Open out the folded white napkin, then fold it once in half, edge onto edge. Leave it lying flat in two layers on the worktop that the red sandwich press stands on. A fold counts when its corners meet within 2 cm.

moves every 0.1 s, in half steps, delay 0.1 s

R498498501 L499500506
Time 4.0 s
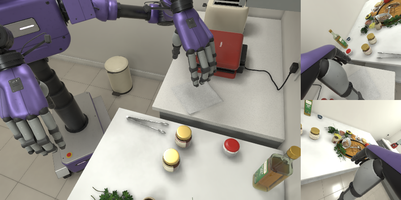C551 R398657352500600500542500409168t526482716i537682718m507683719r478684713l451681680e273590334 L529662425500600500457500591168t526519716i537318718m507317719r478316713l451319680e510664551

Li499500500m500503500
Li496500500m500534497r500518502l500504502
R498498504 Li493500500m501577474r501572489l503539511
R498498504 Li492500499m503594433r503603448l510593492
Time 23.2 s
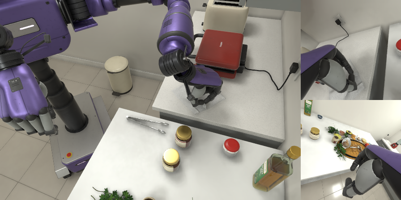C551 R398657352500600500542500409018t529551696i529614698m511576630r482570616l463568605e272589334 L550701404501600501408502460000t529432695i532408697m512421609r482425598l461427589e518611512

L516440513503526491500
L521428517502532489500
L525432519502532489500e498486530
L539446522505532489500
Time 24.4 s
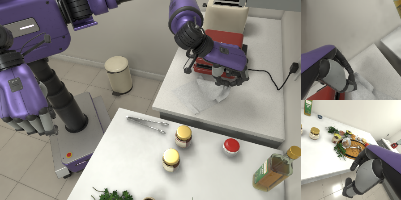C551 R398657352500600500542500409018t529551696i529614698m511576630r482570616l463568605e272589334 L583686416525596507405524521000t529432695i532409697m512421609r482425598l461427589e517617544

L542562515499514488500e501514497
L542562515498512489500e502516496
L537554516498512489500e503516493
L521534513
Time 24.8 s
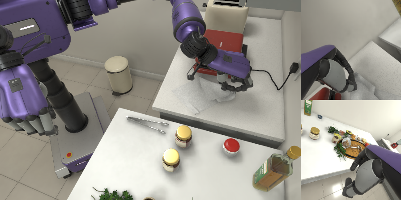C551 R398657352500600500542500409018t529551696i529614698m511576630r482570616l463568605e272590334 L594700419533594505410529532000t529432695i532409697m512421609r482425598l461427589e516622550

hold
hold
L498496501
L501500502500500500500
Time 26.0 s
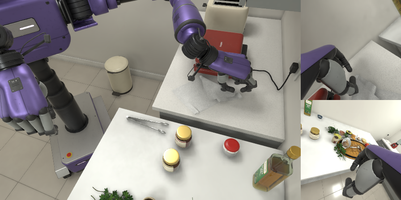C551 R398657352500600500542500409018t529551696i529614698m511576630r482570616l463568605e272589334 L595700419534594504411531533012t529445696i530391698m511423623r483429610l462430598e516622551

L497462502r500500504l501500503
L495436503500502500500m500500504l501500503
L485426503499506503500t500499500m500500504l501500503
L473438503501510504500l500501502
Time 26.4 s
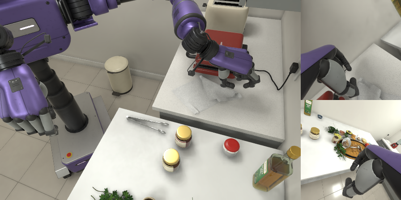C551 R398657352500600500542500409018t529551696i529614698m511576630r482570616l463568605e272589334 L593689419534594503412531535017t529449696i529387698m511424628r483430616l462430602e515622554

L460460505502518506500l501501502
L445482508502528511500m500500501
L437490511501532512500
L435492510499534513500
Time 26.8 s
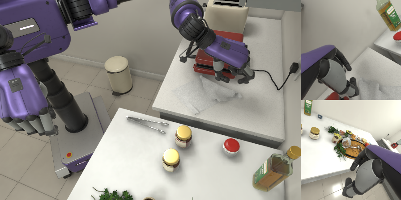C551 R398657352500600500542500409018t529551696i529614698m511576630r482570616l463568605e272589334 L584684420530595499417527549016t529448696i529387698m511424629r483430616l463431604e513624561

L432494507500534514500
L432496507500534514500
L433496509500534514500
L432496510501532516500
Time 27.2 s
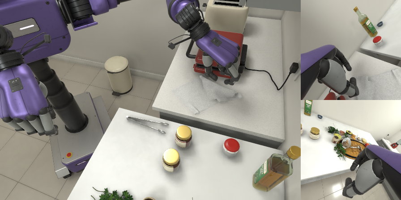C551 R398657352500600500542500409018t529551696i529614698m511576630r482570616l463568605e272589334 L570683420522597494430520569016t529448696i529387698m511424629r483430616l463431604e509629572

L433494509500532517500
L436498509500534514500e499508498
L437504511502534513500e501508497
L438510515503532512500e504500492
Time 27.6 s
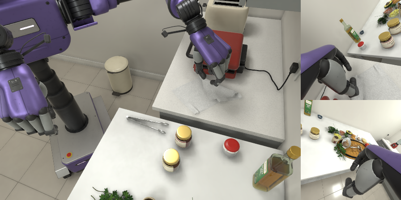C551 R398657352500600500542500409018t529551696i529614698m511576630r482570616l463568605e272590334 L555682422512599491449514585016t529448696i529387698m511424629r483430616l463431604e505633578

L442512518505534511500e505496489
L441520520507534507500e509494484
L446522520507534507500
L444528524510534508500
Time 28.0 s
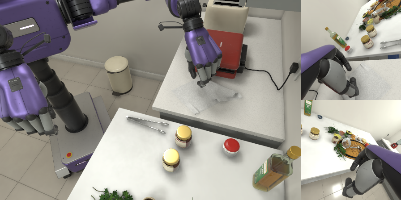C551 R398657352500600500542500409018t529551696i529614698m511576630r482570616l463568605e272589334 L542685425507600493472508596016t529448696i529387698m511424629r483430616l463431604e503636582

L445526522507534507500
L445526525509534506500
L445526525509532506500
L449524520509530506500
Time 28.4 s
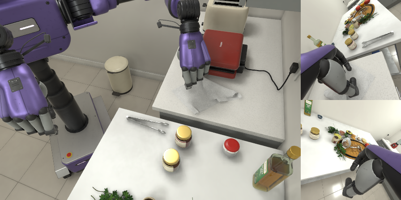C551 R398657352500600500542500409018t529551696i529614698m511576630r482570616l463568605e272589334 L529692431504600498500502600016t529448696i529387698m511424629r483430616l463431604e502637584

L466516513506520506500
hold
hold
hold
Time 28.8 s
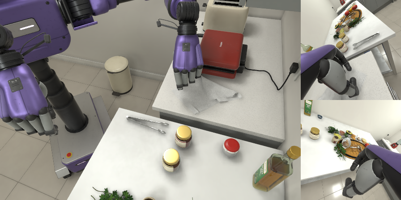C551 R398657352500600500542500409018t529551696i529614698m511576630r482570616l463568605e272589334 L525694433502600500509499600016t529448696i529387698m511424629r483430616l463431604e502637584

hold
hold
L498498504
hold
L498498504
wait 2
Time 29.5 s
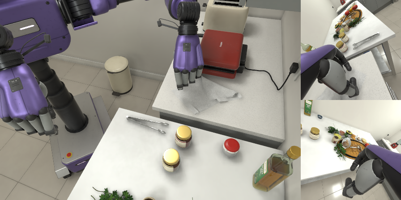C551 R398657352500600500542500409018t529551696i529614698m511576630r482570616l463568605e272589334 L525694433501600501509499600016t529448696i529387698m511424629r483430616l463431604e502637584

L496512501500504500500t500496500i500505500
L493526500498510501500t500498499i500502499r500500499
L493534500498512501500t501496499i501504498m500499497r500499496l500500497
L494534502496512501500t500502500i500501500m500499501r500500499l500500501
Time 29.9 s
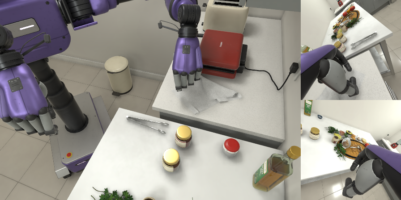C551 R398657352500600500542500409018t529551696i529614698m511576630r482570616l463568605e272590334 L524699432501600501515499599012t529445695i530390697m511424629r483430615l463431603e503636583

L494532502496510501500t500499500i500503500m500500499r500500499l500500499
L493532500496510501500t500497499i500505499m500500495r500499496l501499496
L493532500497510502500t500499500i500501500m500500501r500500501l501500501e515492473
L493530500497510502500t500497499i500502499m500500501r500500501l501500501
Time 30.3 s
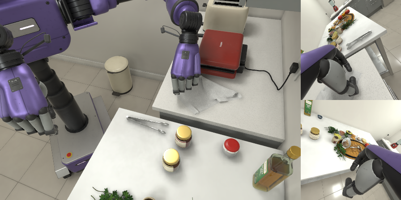C551 R398657352500600500542500409018t529551696i529614698m511576630r482570616l463568605e272589334 L522706432500600498523501597009t529444695i530393697m511424625r483429612l463431601e503636583

L497516502497506499500t500500501i500499501m499500505r500501504l500501504
Lt500499500i500502500m499500501r499500500l500500501
R498498504 Lt501497500i501505499m500499496r500499496l500499496
L498496501t500500501i500501500m500499501r500500501l501500500
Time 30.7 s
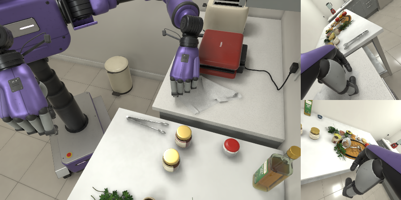C551 R398657352500600500542500409018t529551696i529614698m511576630r482570616l463568605e272589334 L522709432500600498526502596008t529443695i530393698m511424629r482430615l463432604e503637583

Lt500501501r500500502
Li499498501l500501503
L498504501498500501500t499503500i499498500l500500501
L498514501497500502500t500502500m500500501
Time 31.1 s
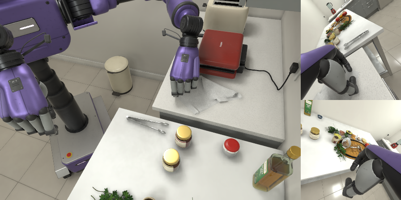C551 R398657352500600500542500409018t529551696i529614698m511576630r482570616l463568605e272589334 L522709432500600497526503596009t530443696i530393698m511424629r483430616l463432604e503637583

L498518501
L498510501498500501500
hold
Li500499501
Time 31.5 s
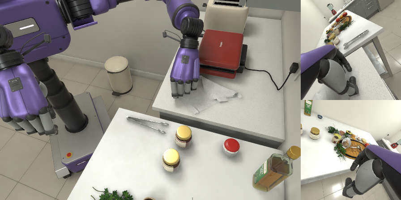C551 R398657352500600500542500409018t529551696i529614698m511576630r482570616l463568605e272589334 L522711431499600496526504596010t529444695i530392697m511424630r483429616l463432604e503637583

hold
Lt500495501i501504501
hold
Li500505500
Lt500498500i500505500
Li500505500
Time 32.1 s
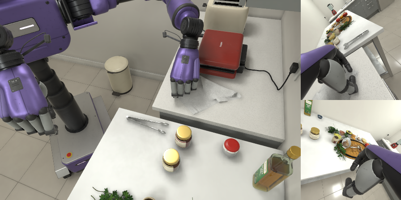C551 R398657352500600500542500409018t529551696i529614698m511576630r482570616l463568605e272589334 L522711431499600496526504596003t530439696i531396698m511424630r483429616l463432604e503637583

Lt500498500i500504500
Lt500498500i500504500
Lt500497501i500504501
Lt500497501i500504501
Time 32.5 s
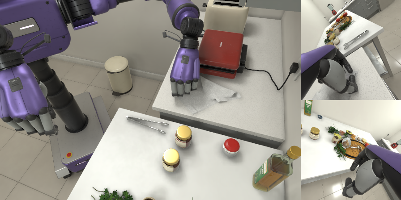C551 R398657352500600500542500409018t529551696i529614698m511576630r482570616l463568605e272589334 L522711431499600496526504596000t530437695i531401697m511424630r483429616l463432604e503637583

Lt499497501i500504501
Lt499496500i500504500
Lt500496500i501504500
Lt500496500i500504500
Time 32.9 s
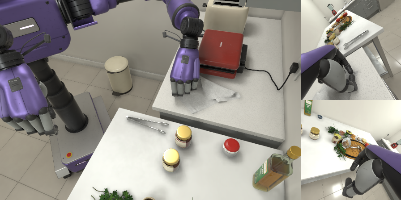C551 R398657352500600500542500409018t529551696i529614698m511576630r482570616l463568605e272589334 L522711431499600496526504596000t529433696i532405698m511424630r483429616l463432604e503637583

Lt500496500i500504501
Lt500496500i499499501
Lt500498499i500502499r500500499
Lt501493497i501507497m500500496r500500496l501499496
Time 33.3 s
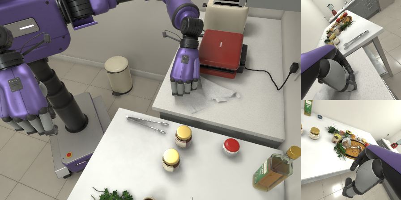C551 R398657352500600500542500409018t529551696i529614698m511576630r482570616l463568605e272589334 L522711431499600496526504596000t529430696i532407698m511424630r483429616l463432604e503637583

Lt501490495i502511495m500501494r500500495
Lt502489495i502511495r500500495l501499495
L498504501m500500494r500500495l501499496
L497504499m500500494r500499495l501499496
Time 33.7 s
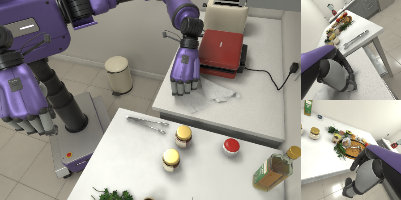C551 R398657352500600500542500409018t529551696i529614698m511576630r482570616l463568605e272589334 L522711431499600496526504596000t529430696i532408697m511425624r483430610l463430599e503637583

L496504498m500500494r500499495l501499496
L495504496m500500495r500499495l500499496
L496504498m500500495r500499495l500499496
L496504498m500500495r499499495l500499496
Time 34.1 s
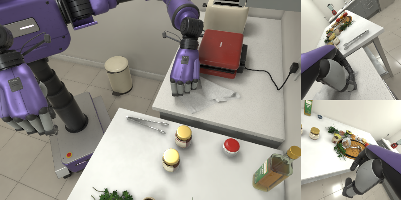C551 R398657352500600500542500409018t529551696i529614698m511576630r482570616l463568605e272589334 L521711430499600496526504596000t529430696i532409697m512424617r483429604l463429594e503637582

L496504498m500499495r499499496l500499496
L498504497r499498497l500499497
L498504497m499498497l500499498
L496502498m499498498r500497498
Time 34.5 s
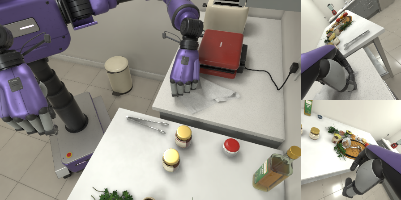C551 R398657352500600500542500409018t529551696i529614698m511576630r482570616l463568605e272589334 L521711429499600496526504596000t529430696i532409697m512423611r482427599l462427589e504636581

L496502498
L496502498
hold
hold
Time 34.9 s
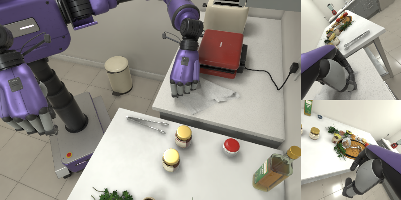C551 R398657352500600500542500409018t529551696i529614698m511576630r482570616l463568605e272589334 L521711428499600496526504596000t529430696i532409697m511421610r483425598l461427589e504636581

hold
L497490502
L497476502
L497468502
L497468502
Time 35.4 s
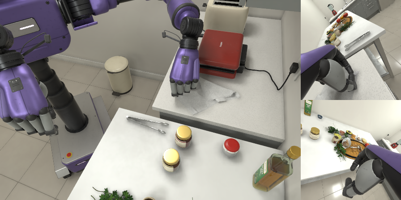C551 R398657352500600500542500409018t529551696i529614698m511576630r482570616l463568605e272589334 L521708428499600496526504596000t529430696i532409697m511421610r483425598l461427589e504636581

L498478501
hold
hold
hold
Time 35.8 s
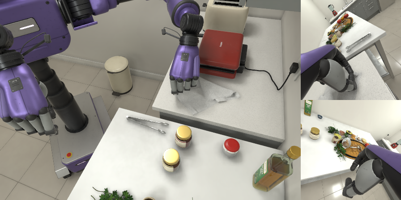C551 R398657352500600500542500409018t529551696i529614698m511576630r482570616l463568605e272589334 L521705428499600496526504596000t529430696i532409697m511421610r483425598l461427589e504636581

hold
hold
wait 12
L498500501503500501500t501491496i501507496m500500502r499500501l501501502
L500500500504500499500t501500498i500498498m500502509r500502507l502503506
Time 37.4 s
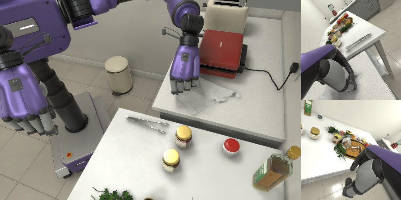C551 R398657352500600500542500409018t529551696i529614698m511576630r482570616l463568605e272589334 L521705428499600497526504596000t529430696i532409697m511421610r483425598l461427589e504635580

L500502500t500509500i498488500m500503516r500504514l502504512
L498504501t500511500i498486501m500501510r500503509l501502508
L497506502t500510501m500500505r500501504l500501504
L497508502m500500504r500500504l500500503
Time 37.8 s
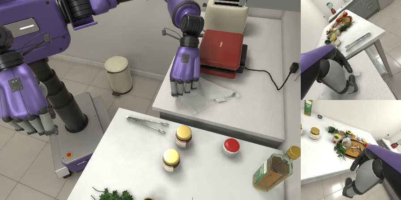C551 R398657352500600500542500409018t529551696i529614698m511576630r482570616l463568605e272589334 L521706428499600498526502597002t529439695i531397698m511424623r483429610l463431599e505634579

L497512502m500500504
L499514503m500500504l501500503
L499514503m499499504r500501503l501500502
L499514503i500501500l501501502
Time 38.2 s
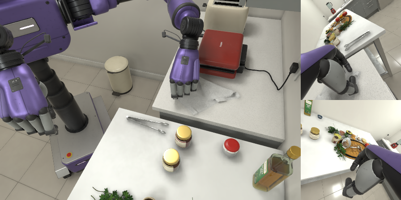C551 R398657352500600500542500409018t529551696i529614698m511576630r482570616l463568605e272589334 L521709428499600498526502597006t529442695i530394698m511424627r483429614l463431603e505634579

L497510502
L497506502m500500501
L498504504
hold
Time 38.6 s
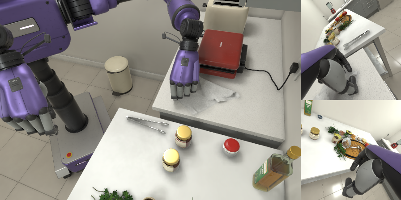C551 R398657352500600500542500409018t529551696i529614698m511576630r482570616l463568605e272589334 L521711428499600498526502596006t529442695i530394698m511424629r483430616l463432604e505634579

hold
L498502504502500499500t500496500i500505500
L498502504504500499500
Lt500496500
L498502501t500497500i501504500
